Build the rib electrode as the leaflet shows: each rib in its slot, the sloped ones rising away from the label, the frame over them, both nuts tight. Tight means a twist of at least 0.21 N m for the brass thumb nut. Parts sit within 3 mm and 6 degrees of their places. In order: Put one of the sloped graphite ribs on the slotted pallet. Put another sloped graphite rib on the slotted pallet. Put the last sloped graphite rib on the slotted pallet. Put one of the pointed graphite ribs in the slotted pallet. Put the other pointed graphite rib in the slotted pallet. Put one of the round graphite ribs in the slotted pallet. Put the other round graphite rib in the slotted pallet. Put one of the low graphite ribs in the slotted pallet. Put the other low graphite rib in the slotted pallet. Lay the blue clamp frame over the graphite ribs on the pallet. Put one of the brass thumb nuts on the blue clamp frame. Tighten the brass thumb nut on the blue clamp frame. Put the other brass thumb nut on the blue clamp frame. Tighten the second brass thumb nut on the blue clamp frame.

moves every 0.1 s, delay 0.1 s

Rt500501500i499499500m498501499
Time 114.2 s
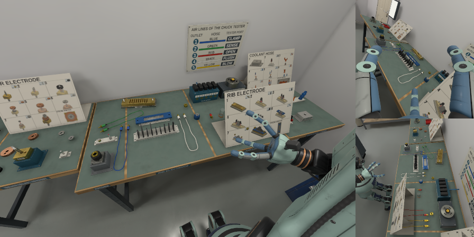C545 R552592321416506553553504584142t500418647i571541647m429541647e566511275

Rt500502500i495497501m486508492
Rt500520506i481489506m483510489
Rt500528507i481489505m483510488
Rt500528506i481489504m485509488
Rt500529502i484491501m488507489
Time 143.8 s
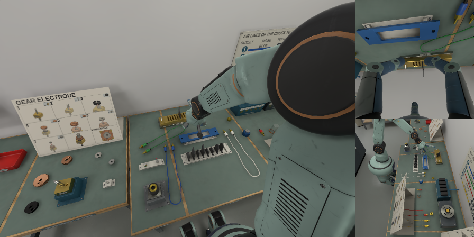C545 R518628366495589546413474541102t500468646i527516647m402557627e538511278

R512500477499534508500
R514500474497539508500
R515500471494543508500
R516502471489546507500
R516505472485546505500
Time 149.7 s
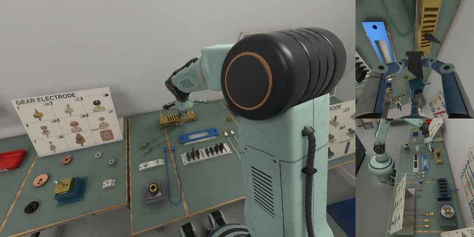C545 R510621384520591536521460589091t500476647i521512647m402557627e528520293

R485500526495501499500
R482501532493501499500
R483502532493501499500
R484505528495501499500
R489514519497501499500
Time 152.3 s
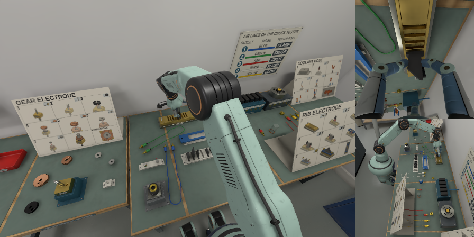C545 R500641401524595518522476595091t500476647i521512647m402557627e517546317

R499504503494500498500
R499505503496500499500
R499505502497500499500
R500505501
hold
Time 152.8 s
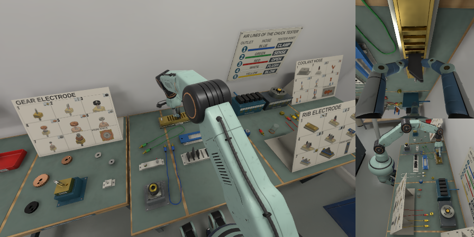C546 R499643402526596509522484596091t500476647i521512647m402557627e516555321

R500501500
hold
hold
Rt500494500i504502500
Rt500496499i503502499
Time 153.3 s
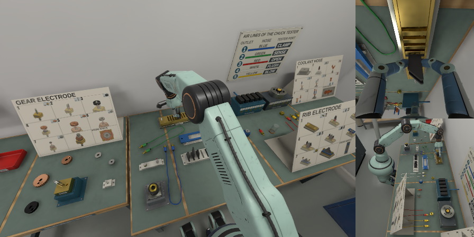C545 R499643402526596510522484596091t500477647i521512647m402557627e516555322

Ri503502499
Rt500494500i504502500
Ri504502501
hold
Rt500499500
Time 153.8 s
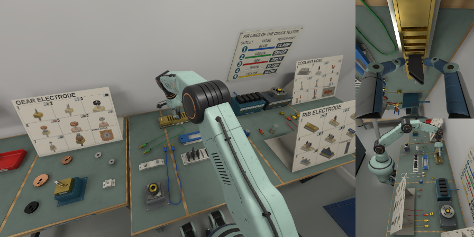C545 R499644402527596510522484596101t500468646i526515647m402557627e516555322

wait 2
R500491500
R500481500
R501473497501500501500
R503469492503500501500
R506474481508501503500
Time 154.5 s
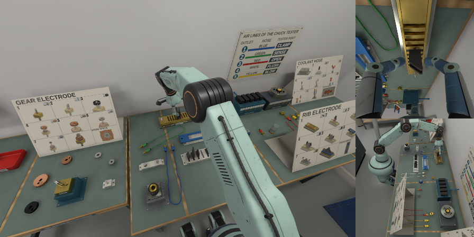C546 R499635401526596511522483596102t500468646i527516647m402557627e517547317

R509483470514501505500
R512492460517500506500
R514497454518500506500
R516500451517500506500
R515501449515500506500
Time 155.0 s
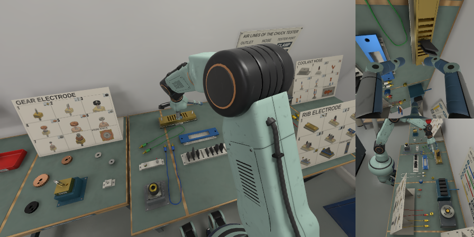C545 R506628383517591539525458587102t500468646i527516647m402557627e528520292

R514502449505500504500
R515502451493500500500
R516501454485501496500
R515501454480501495500
R514502456479501495500
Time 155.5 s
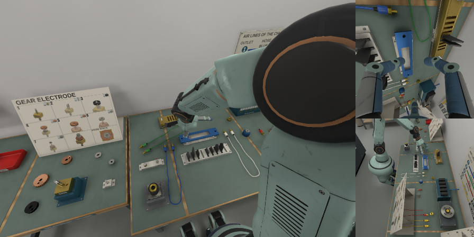C545 R514628356516592535526462589102t500468646i527516647m402557627e535511277

R513506460480501495500
R510516466483501495500
R508526473486501496500
R505532484492500498500
R502533493
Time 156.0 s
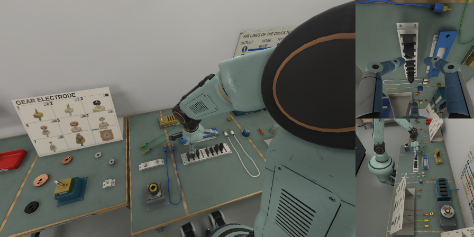C545 R520637337523597508525486596102t500468646i527516647m402557627e533513281

R500527498
R500519499
R500510499499500500500
hold
hold
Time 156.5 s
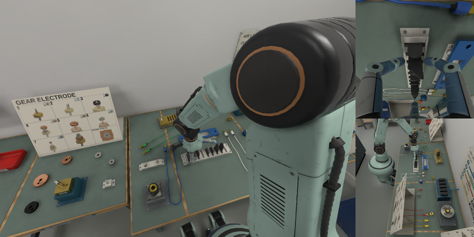C546 R520647335524597506525488596102t500468646i527516647m402557627e530516287

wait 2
Rt500505500i496498500
hold
Rt500505500i496498500
Rt500504500i496497500
Ri496498500
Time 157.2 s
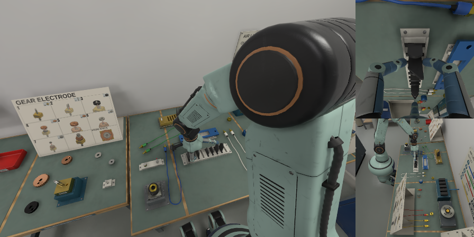C545 R520647335523597506525488596096t500473646i524514647m402557627e530516287

hold
Ri497498499
Rt500502500i496497499
Rt500503500i495496498
Rt500504500i495496498
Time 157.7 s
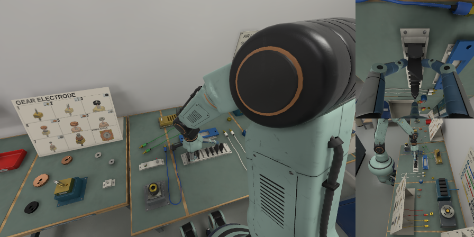C545 R520647335523597506525488596092t500475647i520512647m402557627e530516287

Ri495495497
Rt500504499i496495498
R500499500t500503498
R500494500t500502498i497494498
R500488500
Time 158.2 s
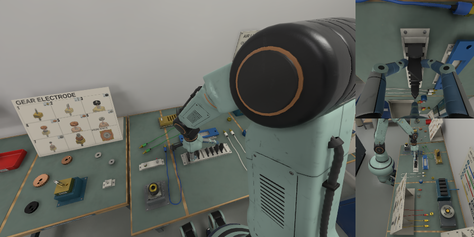C545 R520647335523597506525488596091t500476647i520512647m402557627e530516286

R500480500
R501473500
R500465501
R499461503501500500500
R498465509508500502500
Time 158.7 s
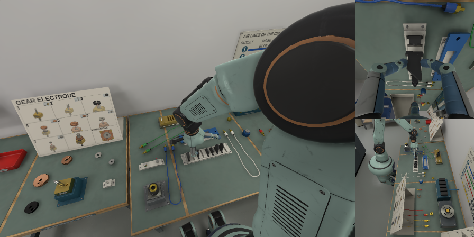C545 R520632336523597506525488596092t500474646i520511647m402557627e536511275

R496473516515500504500
R493483525520499504500
R490493532522499505500
R488497539522499505500
R487500541519499504500
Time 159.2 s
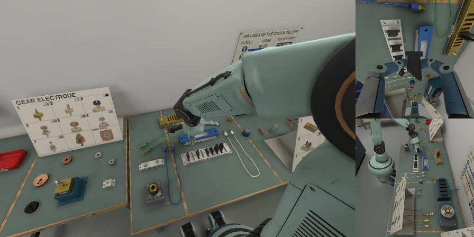C545 R517622347517593533526463589092t500474646i520511647m402557627e539508269

R486501544508498501500
R486500546497498498500
R487500546493499496500
R488500542492499495500
R492500531493499497500
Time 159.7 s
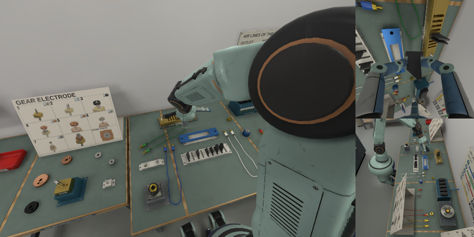C546 R510622371516589542524455586092t500474646i520511647m402557627e532514283

R495501520496499498500
R497500509
R498500502500500500500
R500500500
hold
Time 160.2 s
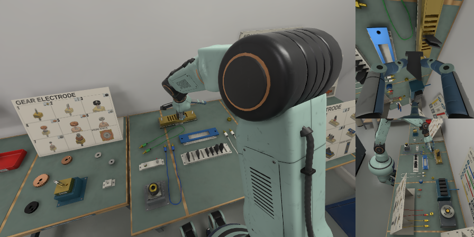C545 R507622381519592535521461590092t500474646i520510647m402557627e528520292

R499500501
R495500507499500500500
R491500516497500499500
R486500527494500498500
R482500533493500498500
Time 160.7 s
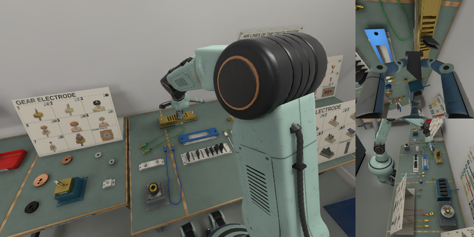C545 R505622384519592533521463591092t500474646i520511647m402557627e526522296

R482502533493500498500
R484505528494500498500
R488514520496500499500
R493523513
R497528506500500500500
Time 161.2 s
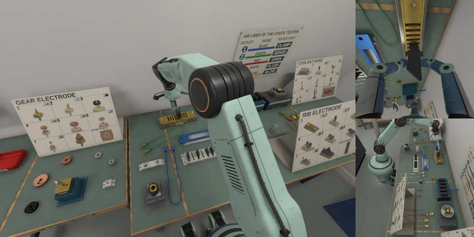C546 R496626400523595521520474595092t500474646i520511647m402557627e517541313

R499528501
R500522500
R500514500
R500507500
hold
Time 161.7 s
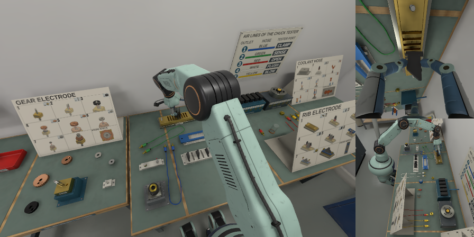C546 R496637401523595521520474595092t500474646i520510647m402557627e516545315

hold
hold
hold
R501501499
R501503499500500499500
R500504499
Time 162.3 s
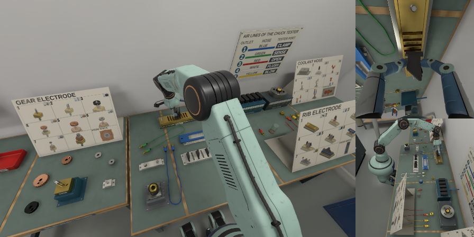C545 R496639401523595521520474594092t500474646i520510647m402557627e516545316

R500504499
R500504499499500500500
R500503500498500500500
R500502500498500499500
R500501499497500499500
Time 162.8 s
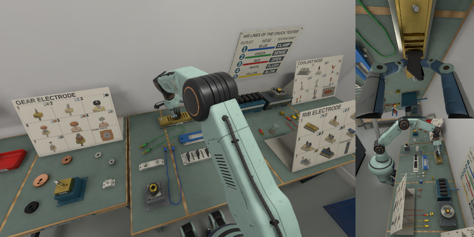C546 R496640400524595519520476595092t500474646i520511647m402557627e516547316

R500501501496500499500
R500503503494500498500
R499505503493500498500
R499505503495500498500
R500505503496500499500
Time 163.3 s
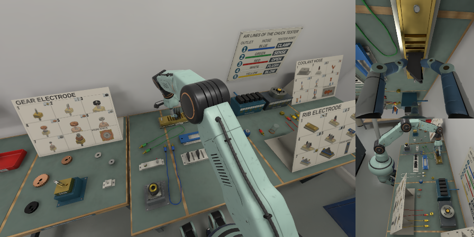C546 R496642401527596510519484597092t500474646i520511646m402557627e514553320

R500504501
R500504501
hold
hold
Rt500496500i504502500
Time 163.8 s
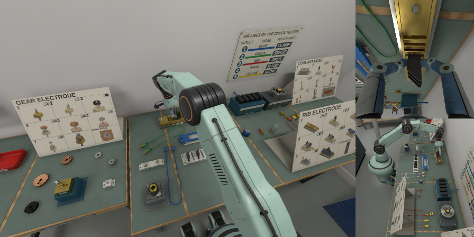C545 R495643402527596508519487597092t500475646i520511646m402557627e514557322

Rt500494499i503502499
Rt500495499i503502499
Rt500495500i503502499
Rt500499501i505503501
Ri505503501
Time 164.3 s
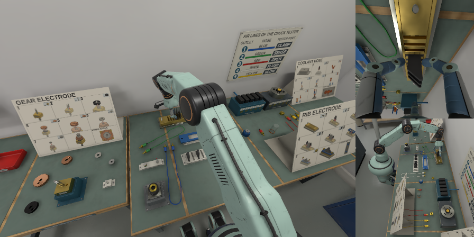C545 R495643402527596508519487597100t500468646i524513646m402557627e514557322

hold
hold
hold
R500491500t500499500
R500480499
R503471496501500500500
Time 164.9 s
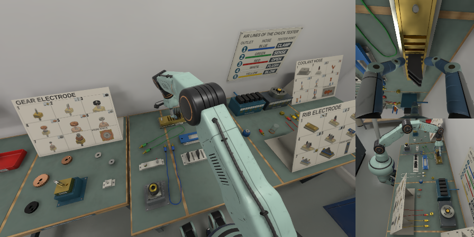C546 R496641402527596508519487597102t500468647i528515646m402557627e514555321

R507468493504500501500
R516475486509500503500
R525485478515501505500
R534493469519501506500t500501500
R539497463521501506500
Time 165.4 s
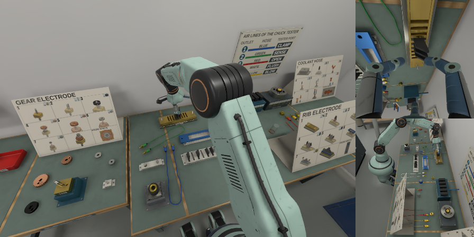C546 R504629394522594525521470593102t500468647i528516646m402557627e524530304

R543500458519501504500
R547502454514501502500
R547502453505501500500
R548501454497502498500
R548501458488502496500
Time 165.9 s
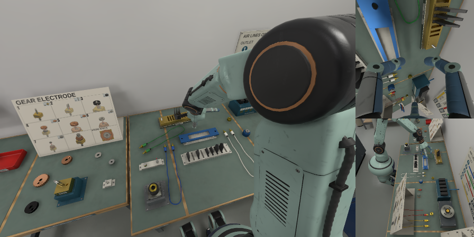C545 R527628374518586548524449582102t500469647i528516646m402557627e535514284

R549501459481502495500
R544502463478502496500
R537504469478502498500
R530515474480501499500
R523526480484501500500
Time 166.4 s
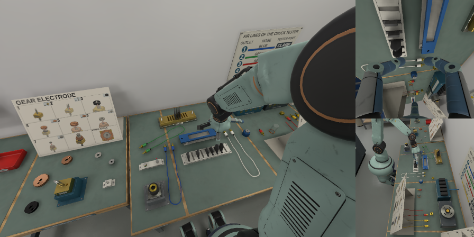C545 R551629352524595521525474593102t500469647i528516646m402557627e541510276

R514534488490501500500
R506536495496500500500
R501529499
R500520500
R500511500
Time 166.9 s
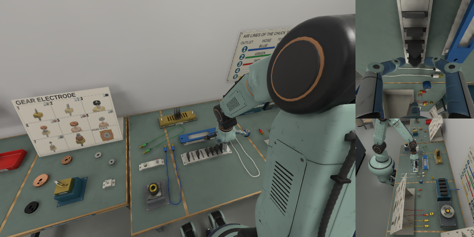C546 R558645346523597506525488596102t500469647i528516646m402557627e542516289

hold
hold
hold
hold
Rt500506500i497499501
hold
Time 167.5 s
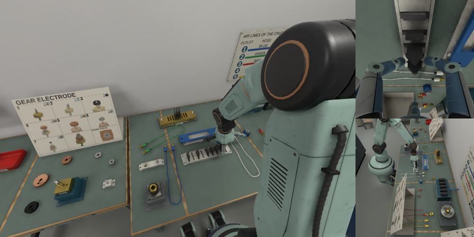C545 R558648346523597506525488596101t500470647i528515647m402557627e542517291

Rt500506500i496498501
Ri496498500
Rt500501500i495497499
Ri495497499
hold
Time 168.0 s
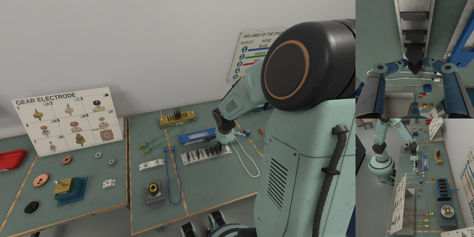C545 R558648346523597506525488596093t500475647i522513647m402557627e542517291

Ri497498500
Rt500501499i496498499
Rt500502499i495497499
Rt500503499i495497498
Ri495496498
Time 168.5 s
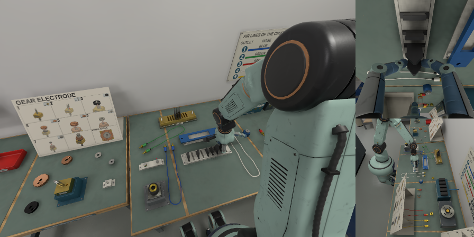C545 R558648346523597506525488596092t500475646i520512647m402557627e542517291

Rt500504500i494495498
hold
Ri494494497
hold
Rt500503498i495493497
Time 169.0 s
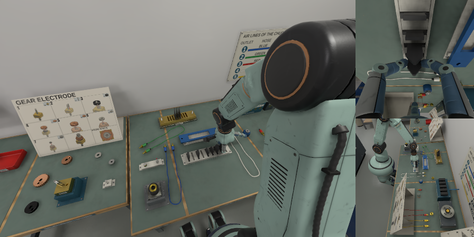C545 R558648346523597506525488596091t500476647i519512647m402557627e542517291

hold
hold
hold
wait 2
R500494499
R500486499
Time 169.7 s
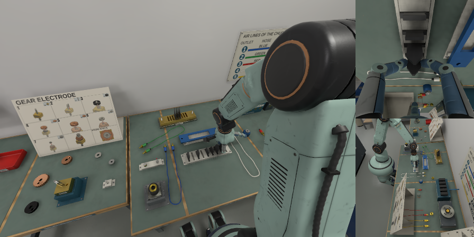C546 R558648346523597506525488596091t500475647i519511647m402557627e542516290

R500476500
R500467501
R499462501501500500500
R496459503503500500500
R490466509511500500500
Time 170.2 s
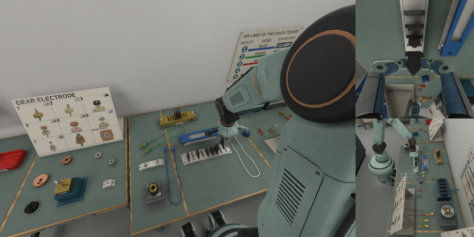C546 R557631346523597508525486596091t500474647i519511647m402557627e542510277

R482477516519500499500
R475488522523499500500
R469496528523498502500
R465500532518498503500
R462501535512498503500
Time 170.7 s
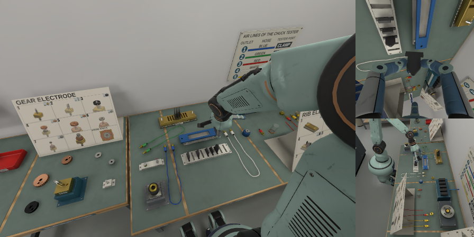C545 R547622357523589538524456587091t500474647i519511647m402557627e542508269

R461501537505498502500
R463501537499498501500
R465500536494499500500
R467500534491499499500
R474500525492499499500
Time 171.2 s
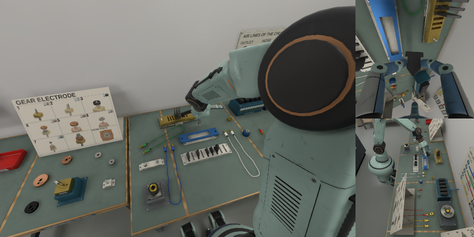C545 R525622378520588542523454586091t500474647i519511647m402557627e533516288

R483500516495499499500
R492500508
hold
hold
hold
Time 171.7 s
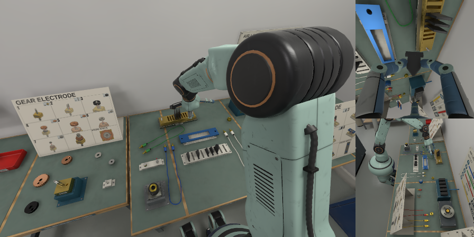C545 R518623384521591536521459589091t500474647i519511647m402557627e531520293

R496500508498499500500
R491500517495499499500
R485500528493499498500
R481500534492499498500
R481502533492498498500
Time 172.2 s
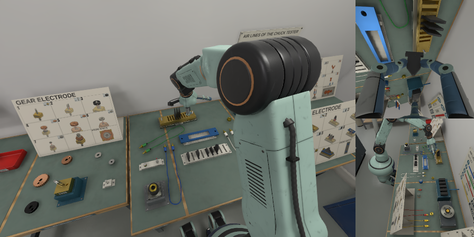C545 R513622393522593529519467592091t500474647i519511647m402557627e527528304

R484505529493498499500
R489514520495499499500
R494523512497500499500
R497529506
R499529502
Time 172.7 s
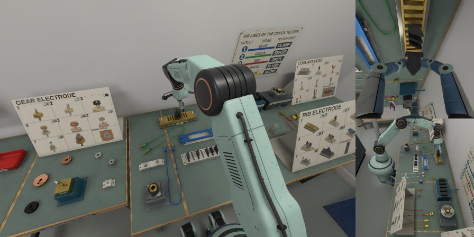C545 R507628404524595519517476596091t500474647i519511647m402557627e522542315

R500522500
R500515500
R500507500
hold
hold
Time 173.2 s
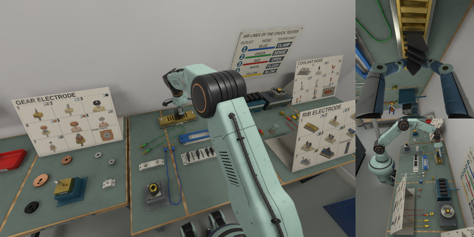C546 R507639404524595519517476596091t500474647i519511647m402557627e521546318

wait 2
R500501500
R500502500
R499503500
R499504500
R500504499
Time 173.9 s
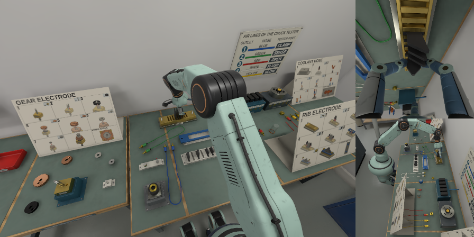C545 R507640404524595520517476596091t500474647i519511647m402557627e521546318

R500503499499500500500
R500501499497500500500
R500501500497500499500
R501502501496500498500
R500503503494500498500
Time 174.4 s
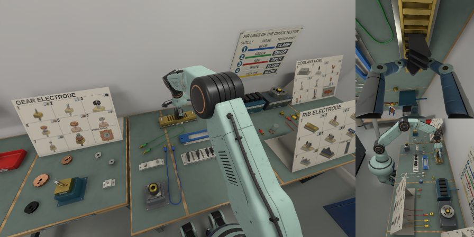C545 R507641404524596517517479596091t500474647i519511647m402557627e520548319

R499504503493500498500
R499505503495500499500
R499505502496500499500
R500505501
R500504501
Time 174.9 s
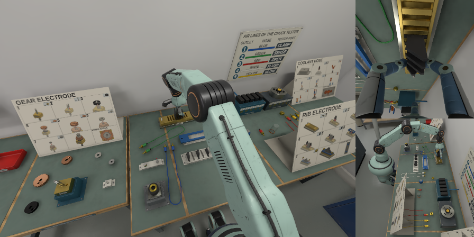C545 R506643405527596507516488598091t500474647i518511647m402557627e519556324

hold
hold
Rt500496500i503502500
Rt500495499i503502499
hold
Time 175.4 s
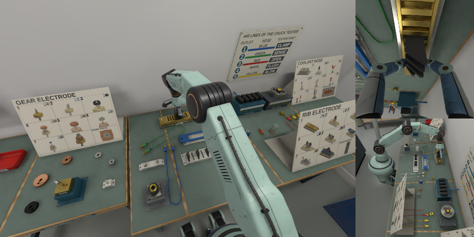C545 R506644405527596507516489598092t500474647i519511647m402557627e519557324

Rt500495499i503502499
Rt500496501i505503501
Rt500498501i506503501
Rt500500501
Rt500501500
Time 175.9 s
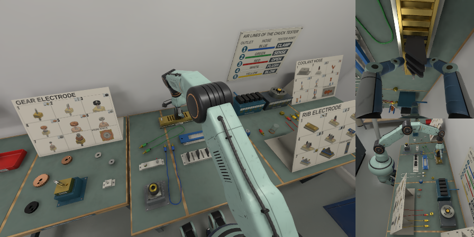C545 R506644405527596507516489598101t500467647i525514646m402557627e519557324

Rt500501500
Ri501501500
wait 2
R500492500
R500482500
R501472498501500500500
R504468495503500501500
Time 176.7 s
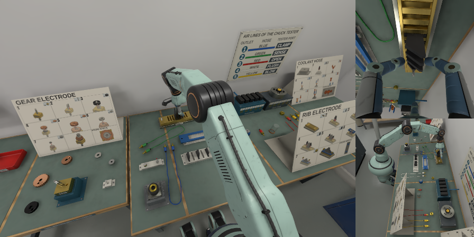C546 R506640405527596507516489598102t500468647i528516647m402557627e519556323

R510472486509501502500
R517480476514501504500
R523489467518501505500
R529496459520502505500
R533500452520502504500
